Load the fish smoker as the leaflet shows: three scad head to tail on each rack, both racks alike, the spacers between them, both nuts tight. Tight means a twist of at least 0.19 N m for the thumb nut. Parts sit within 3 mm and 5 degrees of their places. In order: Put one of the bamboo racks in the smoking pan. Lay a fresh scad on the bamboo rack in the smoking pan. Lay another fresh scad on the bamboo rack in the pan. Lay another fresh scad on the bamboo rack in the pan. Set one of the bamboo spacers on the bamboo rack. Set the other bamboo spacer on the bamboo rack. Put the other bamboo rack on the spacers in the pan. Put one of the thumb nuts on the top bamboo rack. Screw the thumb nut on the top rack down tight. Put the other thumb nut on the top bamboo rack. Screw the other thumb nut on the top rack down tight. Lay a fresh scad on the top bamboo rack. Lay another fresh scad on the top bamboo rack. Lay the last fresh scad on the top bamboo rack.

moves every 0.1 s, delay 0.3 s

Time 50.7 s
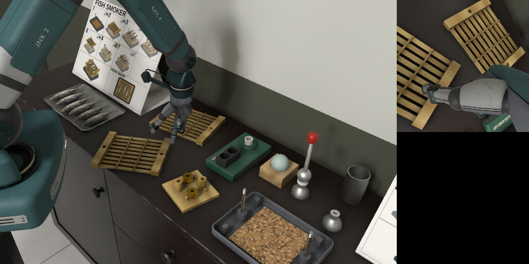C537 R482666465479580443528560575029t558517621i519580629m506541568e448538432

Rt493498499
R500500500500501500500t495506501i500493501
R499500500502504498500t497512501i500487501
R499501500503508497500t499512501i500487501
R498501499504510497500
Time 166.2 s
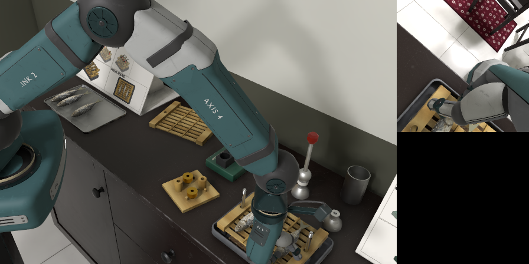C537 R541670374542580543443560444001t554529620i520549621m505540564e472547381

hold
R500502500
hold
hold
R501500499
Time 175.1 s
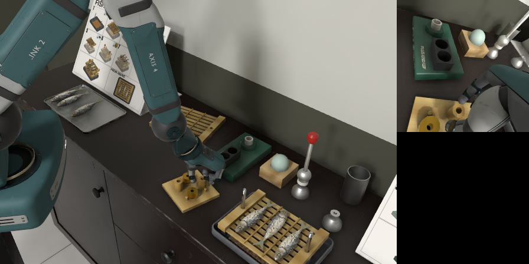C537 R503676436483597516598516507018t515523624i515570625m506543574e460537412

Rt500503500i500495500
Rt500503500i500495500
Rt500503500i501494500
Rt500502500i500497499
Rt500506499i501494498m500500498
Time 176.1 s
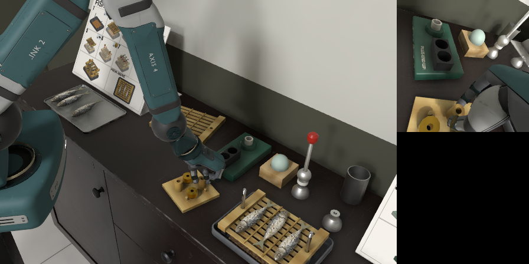C537 R503676436483597516598516507007t515530624i516560625m506544572e460537412

Rm500500497
R500499500
R501491500i502489497m500500497
R502483500
R505479498500501500500m500500497
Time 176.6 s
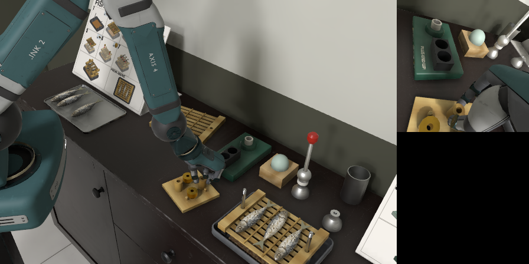C537 R503676436483597516598516507006t515531624i515561625m506544567e459537412

R508478497
R512479495500502500500
R515480493500503500500m500501498
R518481492500503500500
R519482491500504500500
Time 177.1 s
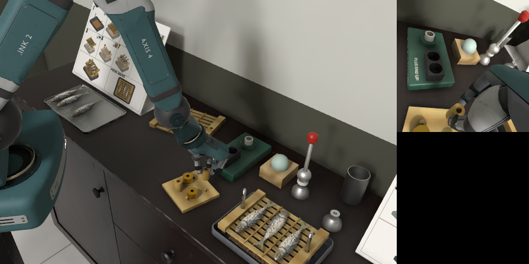C537 R507665434483597516599516505006t515531624i516561626m506544564e452530408

R521483489500504500500
R521485487500504500500
R522488485500505500500
R523491483500505500500
R524493482500505499500
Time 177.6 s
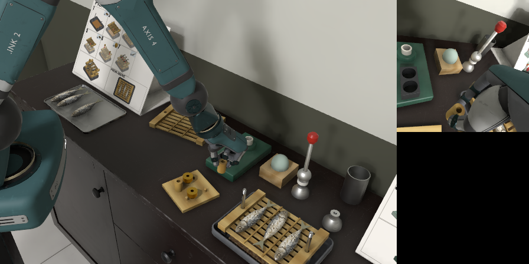C537 R518656429485597518599516497007t515531624i516561626m506545563e449528404

R525493481500505499500
R524494480500505500500
R523497479499505500500
R521502479500505500500
R519506480500505500500
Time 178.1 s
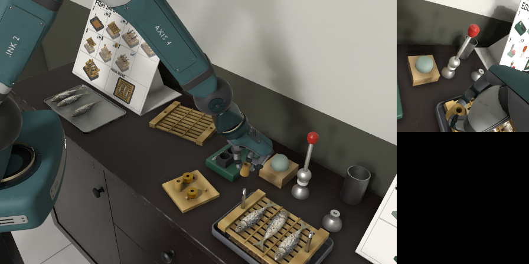C537 R531652420487597519598516488007t515531624i516561626m506545563e453529400

R518508479500504499500
R515510480499504499500
R511514484500503500500
R508518489500502500500
R505519494
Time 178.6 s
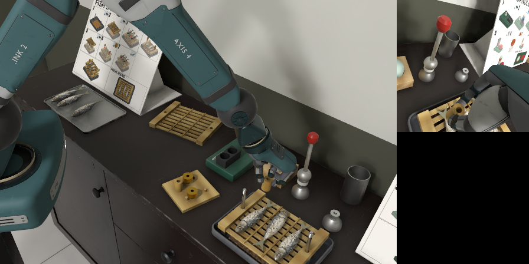C537 R542655410488597520597516479007t515531624i516561626m506545563e460534396

R502518498
R501511499
hold
hold
R499500500
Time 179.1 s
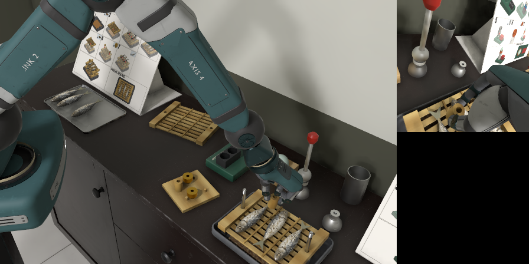C537 R544664407489597520596516478007t515531624i516561626m506545563e466540396

hold
R500501500499499498500
R500502500499498497500
R499503500498497496500
R499504500498496496500t502510498
R499504500498497496500
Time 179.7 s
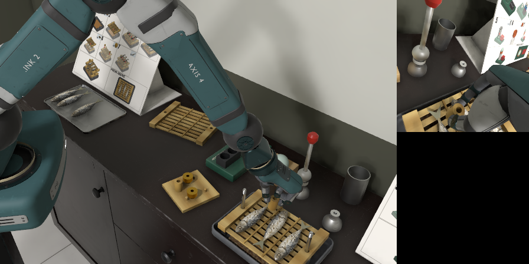C537 R544664407491598519597513479007t515531624i516561626m506545563e466540396

R499505500499498497500
R499505500
R500505500
R501504499
R502503498
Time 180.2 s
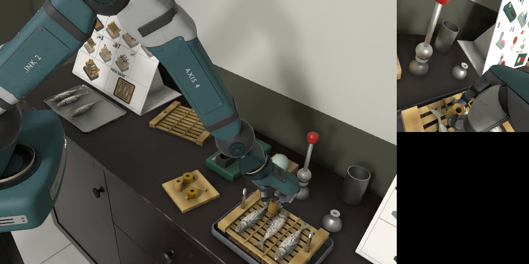C537 R544667407496599516598507483007t516531624i516560626m506545563e467541396

R503502497
R503500497
R501500498500500499500
R500500499
hold
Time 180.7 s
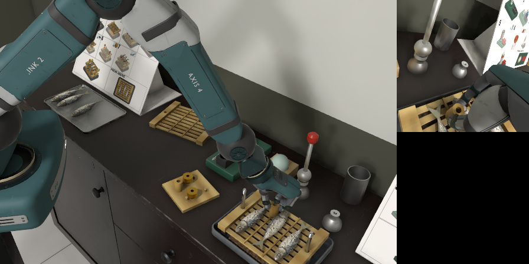C537 R545668406496599516598507483007t516531624i516560626m506545563e468542395

hold
R500492501
R499485501
R500482499
R501482496500501501500
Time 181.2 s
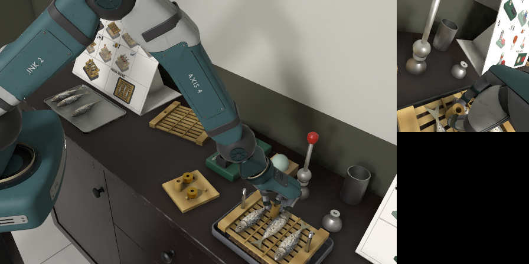C537 R545667406497599516598506483007t516531624i516560626m506545563e468541395

R505483491500502501500
R507485487500503500500
R509486485500503500500
R509486483500503500500
R509486482500503500500
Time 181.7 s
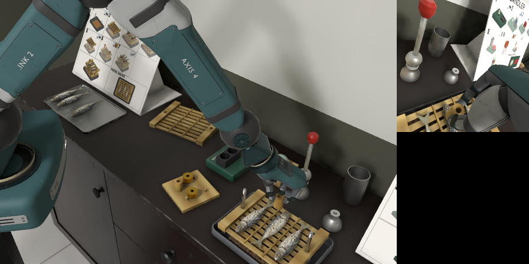C537 R547658402497599516598507480007t516531624i516560626m506545563e463537394

R510486482500504500500
R510487481500504500500
R509490480500503500500
R509494480500503500500
R509497479500504500500
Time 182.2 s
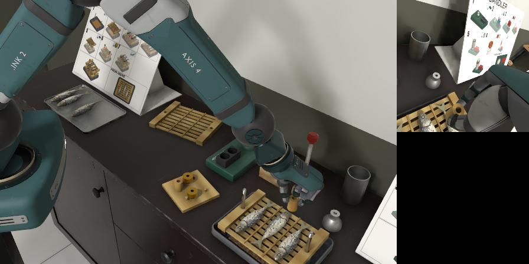C537 R552650393498599517596507474007t516531624i516560626m506545563e461535390

R509498479500504500500
R509499481500503499500
R506506485499502500500
R503510490500502500500
R501507495
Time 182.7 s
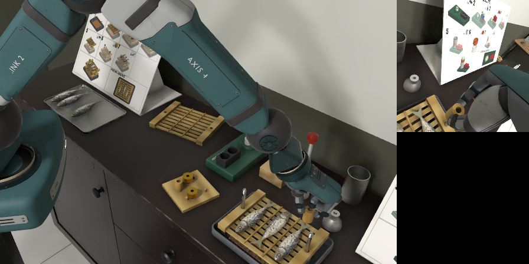C537 R557648382499599517594507468007t516531624i516560626m506545563e463537386

R500502498
R500500499
hold
hold
R500501499
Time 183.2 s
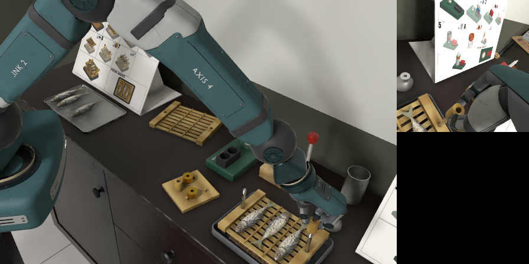C537 R558651380499599517594507466007t516531624i516560626m506545563e465539385

R500503499
R500504499
R500504500
R500504501
R500504501
R499504500
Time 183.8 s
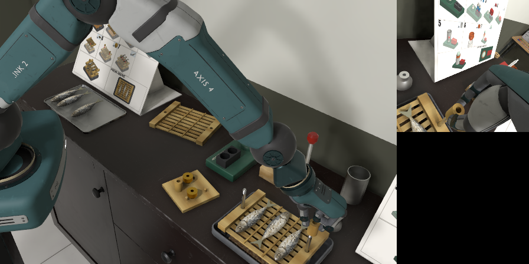C537 R558653379499599517594507466007t516531624i516560626m506545563e466540385

R499504500
hold
hold
hold
R500503500
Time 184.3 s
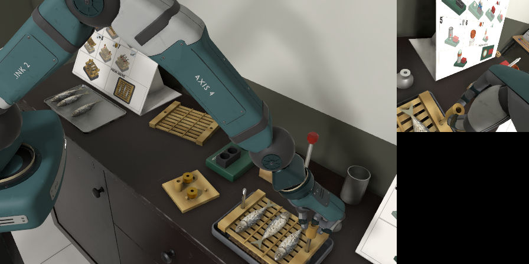C537 R558655380499599517594507466007t516531624i516560626m506545563e467541385

R500507500
R500508499
R499509499
R499510500
R500511500
R500511500
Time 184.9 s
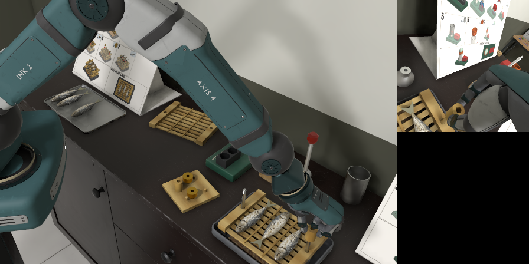C537 R558658379499599517594507466007t516531624i516560626m506545563e468542384

R500510500
R500510500
R500509499
R500508499
R500508499
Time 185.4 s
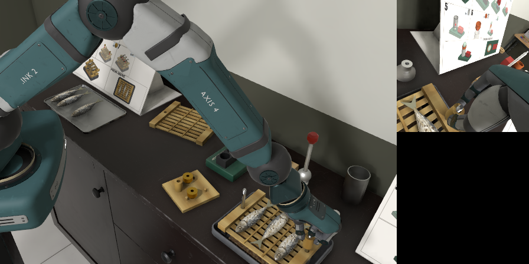C537 R558664380499599517594507466007t516531624i516560626m506545563e471546384

hold
hold
hold
Rt500508498i501493498
R500500500t500503499i500497499
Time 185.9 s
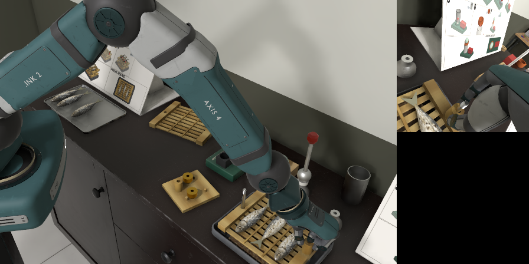C537 R558667379499599517594507466007t517531625i516560626m506545563e473547384

Rt500499500i500501500
Rt500497500i500503500
Rt500495500i500505500
Rt499491500i499510500m500499505
Rt499495500i499508500m500499504
Ri499504500m500499509
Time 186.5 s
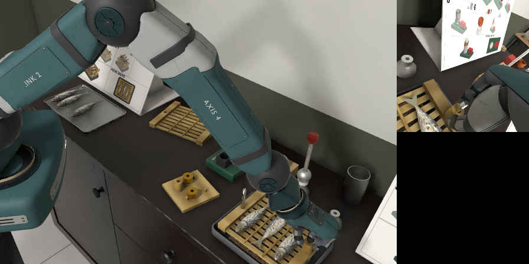C537 R558667379499599517594507466010t516529625i516563626m506545563e473547384

Rm500499507
Rm500500503
Rm500500502
Rm500500502
Rm500500502
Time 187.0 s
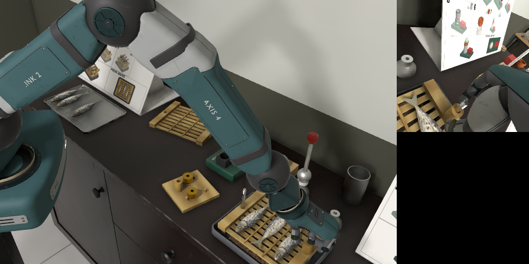C537 R558667379499599517594507466019t516523625i515571626m506543572e473547384

Rm500501502
hold
R500498500
R500490500
R499482500
R499478500
R499477500
R495478502
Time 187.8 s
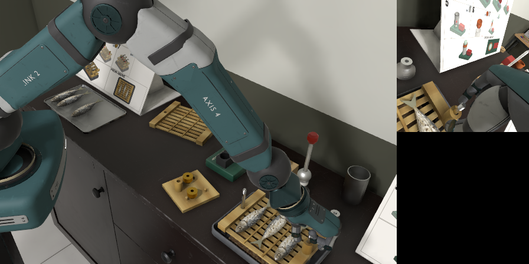C537 R558663379499599517594507466020t516523625i515571626m506544574e470545384

R491479505
R485485510500499501500
R479492514501499502500
R476496515501499502500
R475498516501498501500
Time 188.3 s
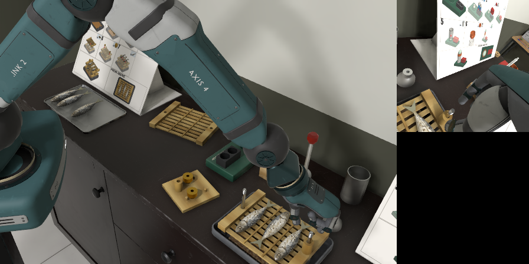C537 R554652381499599517594507467020t516523625i515571626m506544574e463537386

R475498517501498501500
R474498517501499502500
R473498517501499502500
R473498518501498502500
R473499519501497502500
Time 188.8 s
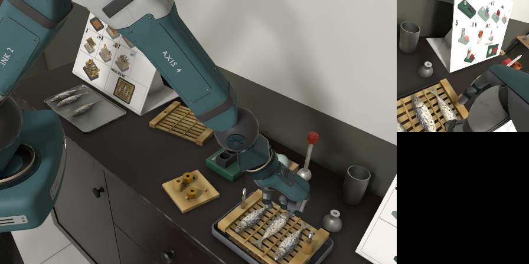C537 R540650390496598519595510469020t516523625i515571626m506544574e455530389

R474501520501497502500
R476504522501496502500
R478506523500495501500
R478508524500495501500
R478509524501495501500
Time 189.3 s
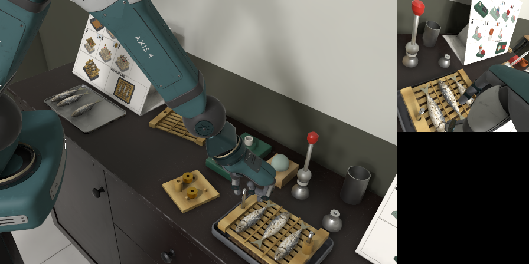C537 R525650400493598520596513474020t516523625i515571626m506544574e447526393

R477510524500494501500
R477511523500494501500
R477510523500494501500
R478508523500494501500
R479507522500494501500
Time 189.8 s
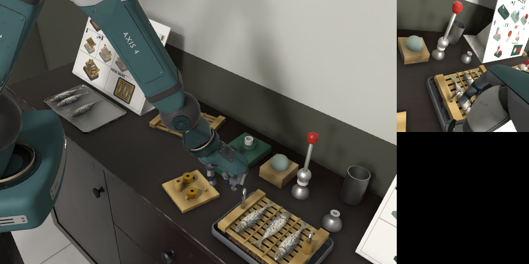C537 R512656412489598519598514485020t516523625i515571626m506544574e445525397

R480508522500494501500
R480510521500494501500
R481512520500494501500
R481513518500494501500
R483512516500494500500
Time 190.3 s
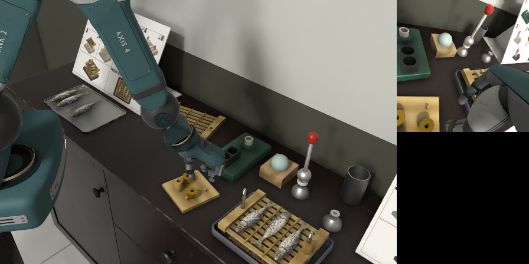C537 R501660423486597517599515497020t516523625i515571626m506544574e444525402

R484513516500495500500
R485514515501495500500
R487516511500496500500
R489516507500497500500
R493510504
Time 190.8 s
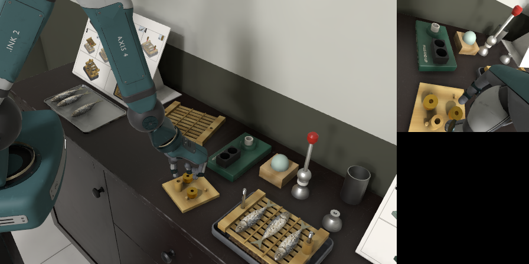C537 R491668431483597516598516507020t516523625i515571626m506544574e448528408

hold
hold
R500500500
R500501500
R500504500
R501508500
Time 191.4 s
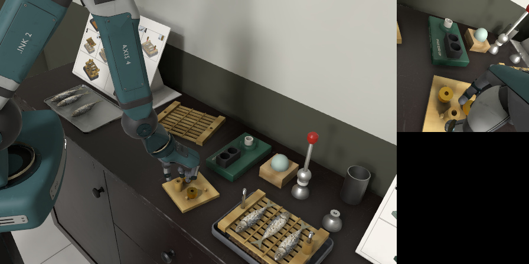C537 R488672433483597515598516510020t516523625i515571626m506544574e452531411

R500510500
R500509501
R500505501
R500502500
hold
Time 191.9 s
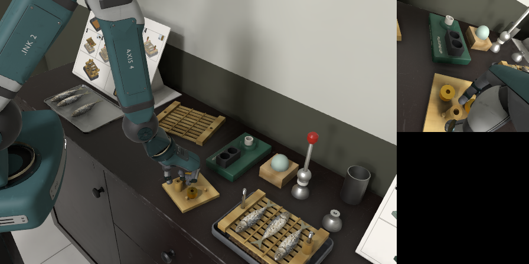C537 R488676433483597515598516510020t516523625i515571626m506544574e456534413

hold
Rt499506500i500493500
hold
Ri501493500
Rt500505500i501493500
Rt500505500i501493500
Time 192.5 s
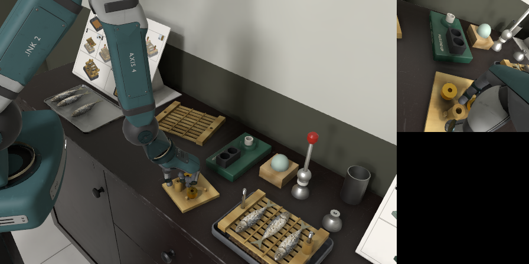C537 R488677433483597516598516510016t515525625i515568626m506544574e456535413

Rt500505500i500493500
Rt500503499i500495498
Rt501507498i501492497m500500498
Rt501512496i502489495m500500497
hold
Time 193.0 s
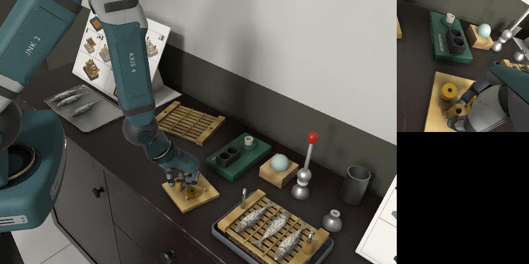C537 R488677433483597516598516510008t515529625i515561627m506544574e456535413

Rt501513496i502488496m500500497
Rt501512497m500500497
Rm500500497
hold
Rm500500497
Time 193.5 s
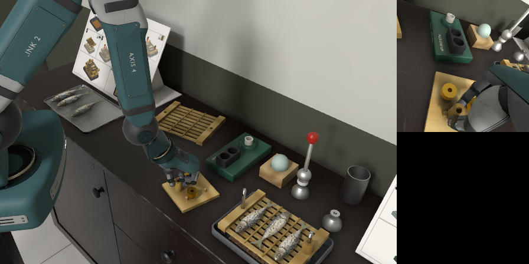C537 R488677433483597516598516510007t515531624i516560625m507544571e456535413

R500498500
R500492500
R500485499m500500497
R501482498
R504481497500501500500
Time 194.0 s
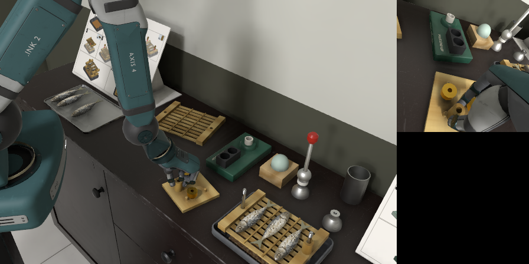C537 R488676433483597516598516510007t515531624i516560626m507544567e455533412

R509483495500502499500m500501498
R513484493500503499500
R515484491500503499500
R516484490499503499500
R517483489499503499500
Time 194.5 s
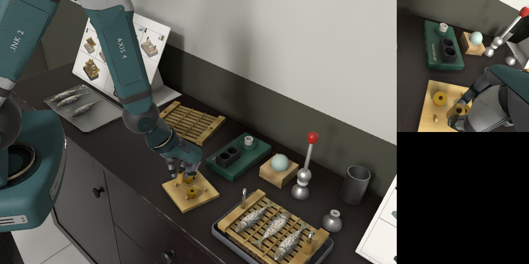C537 R491667431484597516599515508007t515531624i516560626m507545563e447527407

R518483489499503499500
R518485488500503498500
R519486487500504498500
R519488487499503498500
R520489486499503498500
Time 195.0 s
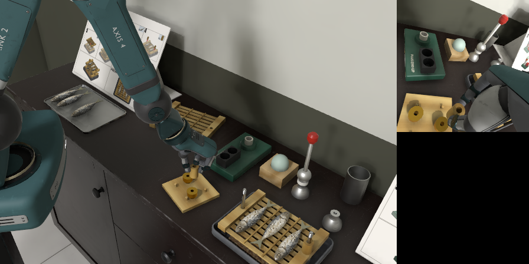C537 R500657426487598516599513502007t515531624i516560626m507545563e441523402

R519490486499504498500
R519490486499503498500
R519491486499503498500
R519492487499503498500
R519493488499503498500
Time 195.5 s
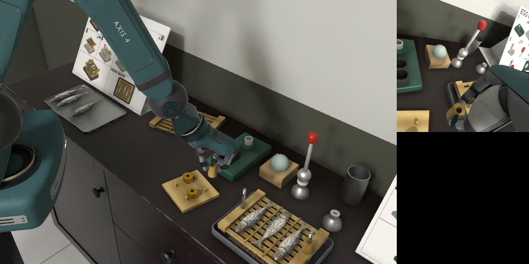C537 R511651420491598516599510496007t515531624i516560626m507545563e441523399

R518495488500503499500
R518499488500503499500
R517502489500503499500
R513507492500502500500
R509510494
